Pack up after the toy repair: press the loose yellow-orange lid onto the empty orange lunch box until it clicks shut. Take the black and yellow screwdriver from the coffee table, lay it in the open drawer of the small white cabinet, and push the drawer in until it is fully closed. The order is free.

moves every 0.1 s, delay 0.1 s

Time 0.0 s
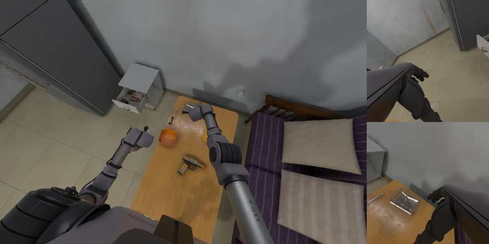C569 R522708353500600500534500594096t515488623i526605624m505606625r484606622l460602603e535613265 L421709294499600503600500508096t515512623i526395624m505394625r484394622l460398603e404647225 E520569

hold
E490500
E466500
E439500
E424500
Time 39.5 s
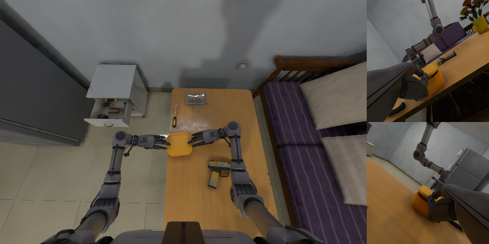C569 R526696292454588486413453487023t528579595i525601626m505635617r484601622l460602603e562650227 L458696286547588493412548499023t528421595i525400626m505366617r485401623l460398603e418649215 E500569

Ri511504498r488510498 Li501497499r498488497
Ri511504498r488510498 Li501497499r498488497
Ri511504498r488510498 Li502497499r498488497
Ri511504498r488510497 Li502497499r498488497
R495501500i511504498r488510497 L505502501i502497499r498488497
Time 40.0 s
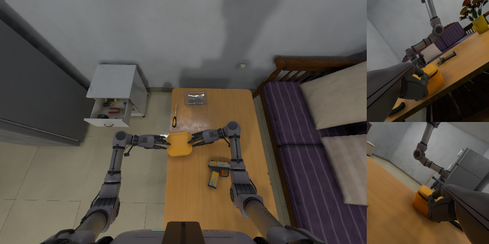C569 R526697292455588486413453487023t528579595i525601626m505635617r484601622l460602603e562650227 L458696286547588493412547499023t528421595i525400626m505366617r485402623l460398603e419649215 E500569

R495504500i511504498r488510497 L505504501i502497499r498488497
R495505500i511504498r488510497 L505505501i502497499r498488497
R495506500i511504498r488510497 L505505500i502497499r498488497
R495505500i511504498r488510498 L504505500i502497499r498488497
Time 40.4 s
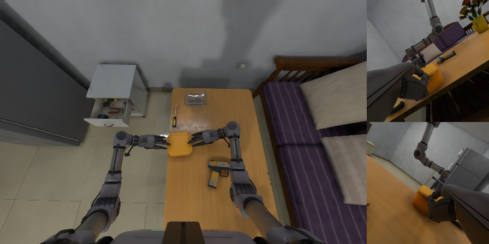C569 R526698292455588486413453486023t528579595i525601626m505635617r484601622l460602603e562650228 L458698287547588493412547499023t528421595i525400626m505366617r485401623l460398603e419649215 E500569

R495505500i511504498r488510498 L504505500i502497499r498488497
Ri511505498r488510498 Li502497499r498489498
Ri511504498r488510497 Li501498500r498490498
Ri511504498r488510497 L505500501i502498499r498489497
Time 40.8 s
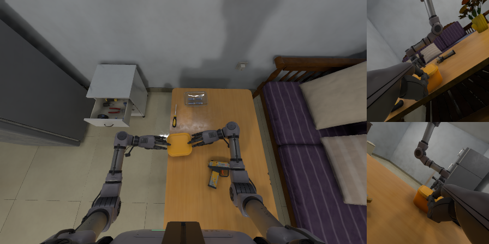C569 R526700292455588486413453486024t528579595i525601626m505635617r484601622l460602603e562650228 L458700286548588494412548499023t528421595i525399626m505366617r485401623l460398603e420649215 E500569

Ri511504498r488510497 L505500501i502498499r498488497
Ri511504498r488510497 Li502498500r498488497
R499500500i511504498r488510497 L500500500i502498500r498488497
R505500501i511504498r488510497 L495500500i502498500r498488497
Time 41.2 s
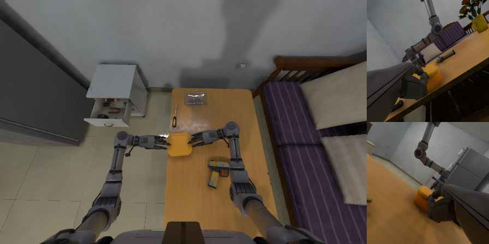C569 R526700292455588486413453486024t528579595i525601626m505635617r484601622l460602603e562650228 L458700286548588493412548499021t528419593i525400626m505366617r485402623l460398603e420649216 E500569

R509500501i511503498r488508498 L491500499i501500500r498490497
R510500502i500502500r500501501 L489499500i500498500r500497500
R508495502 L491495500
R505489501 L495489500
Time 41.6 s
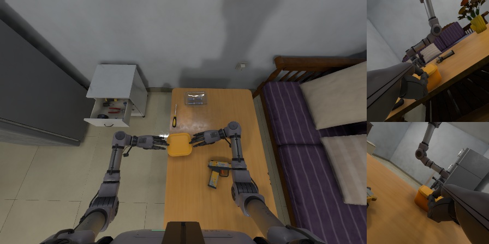C569 R528700292454588486413453486024t528580594i526604625m505635617r483611620l460602603e564650229 L456700286548588493412548500023t528419593i526396625m505366617r484391620l460398603e417649216 E500569

R499486500 L501485499r500501500
R495488499 L506486499
R487491498 L514490501
R479496498 L522496503
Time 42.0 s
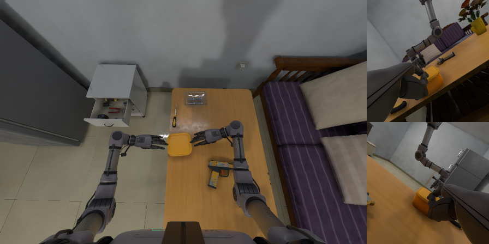C569 R529695292455588486413453486023t528582592i526606624m505635617r484607622l460602603e565650228 L455695286547588493412547500024t528419593i526394624m505366617r484394622l460398603e415648214 E500569

R477502498 L523502503
R483507499 L517506501
R490507499 L509506500
L503504500
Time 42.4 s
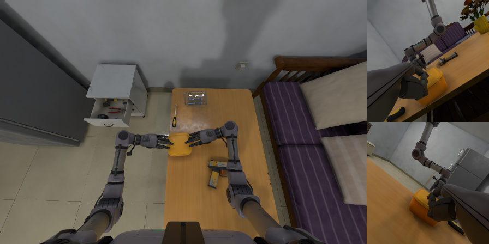C569 R521695292455588486413453486023t528582592i526606624m505635617r484607622l460602603e558651227 L463695287547588493412547500024t528419593i526394624m505366617r484394622l460398603e423650215 E500569

hold
hold
hold
R500502500 L500501500
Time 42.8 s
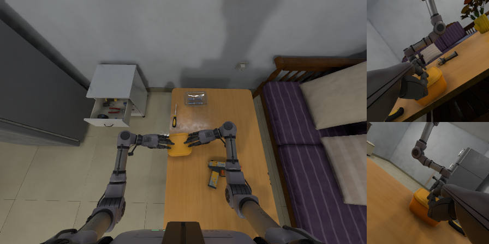C569 R520696292455588486413453486023t528582592i526606624m505635617r484607622l460602603e557651227 L464696287547588493412547500024t528419593i526394624m505366617r484394622l460398603e424650215 E500569

R500504500 L500504500
R500506500 L500506500
R500506500 L500506500
R500506500 L500506500
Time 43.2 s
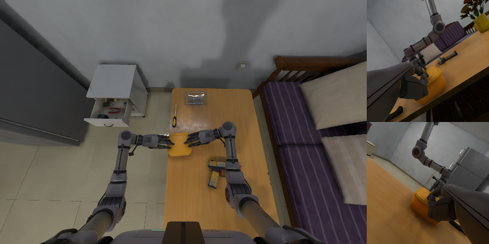C569 R520698292455588486413453486023t528582592i526606624m505635617r484607622l460602603e557651227 L464697287547588493412547500024t528419593i526394624m505366617r484394622l460398603e424650215 E500569

R500506500 L500506500
R500506500 L500506500
R500507500 L499507500
R499509499r500497501 L499508499
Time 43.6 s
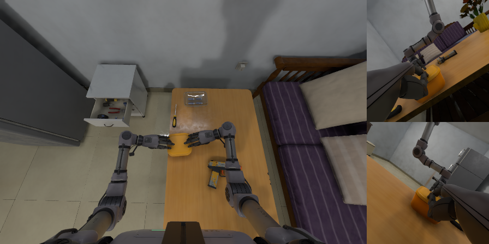C569 R520699292454588486413452486024t528582591i526608623m505635617r484609621l460602603e557650228 L464699287548588493412548500025t528419593i526393624m505366617r484392621l460398603e425651216 E500569

R499510499i500496502 L500509499i500503501r500502501
R499510499 L500509499
R499500499500500499500i499495502r500496502 L500500499500500501500r501504501
Li500504502r500504501
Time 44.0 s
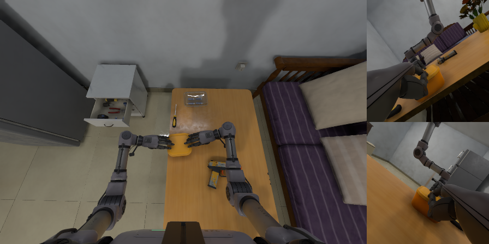C569 R521701292452587486415450485026t528583591i527612622m505635617r483611620l460602603e558650229 L464700287550586494413550501025t528419593i526390623m505366617r484390620l460398603e424650216 E500569

R498500499 L501500499499500503500
Ri500497501 Li500502501r500501501
hold
Rr500498500
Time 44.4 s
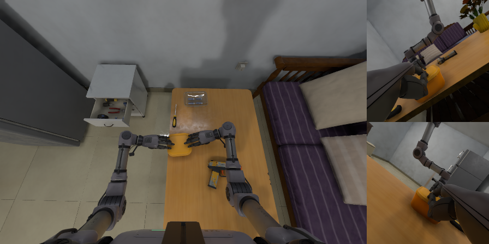C569 R520700292452587486414451485024t528582591i526609623m505635617r484609621l460602603e558650228 L464700287549587493413549501025t528418593i526392623m505366617r484392621l460398603e424650216 E500569

R500502499500501497500 L500501500500499502500
hold
R499500499 L500500499500500502500
R499491499 L500491499
R500481499r500498501 L499481499
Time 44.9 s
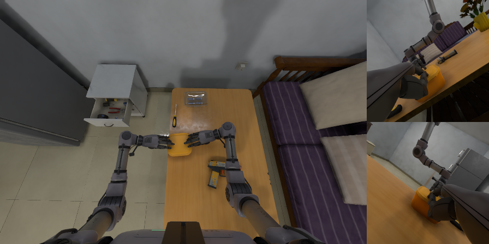C569 R520700292454588487413452486024t528583591i526609623m505635617r484609621l460602603e557650228 L464699287548588494412548500024t528418593i526392623m505366617r484392621l460398603e424650216 E500569

R504473500i500498501r500499501 L496473499r500501500
R507472501 L493472499
R505482501r500499500 L495481500
R502493500499500500500
